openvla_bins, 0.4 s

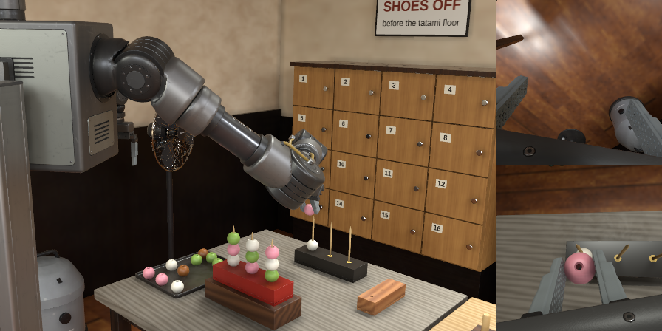R 177 123 1597, 31 66 68, 85 12 -51, 31. L -414 -16 1733, -1 97 23, -99 -4 15, 110. Camera 658, 1 -97 -23

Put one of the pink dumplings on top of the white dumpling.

137 128 144 128 128 128 50 128 128 128 128 128 128 255
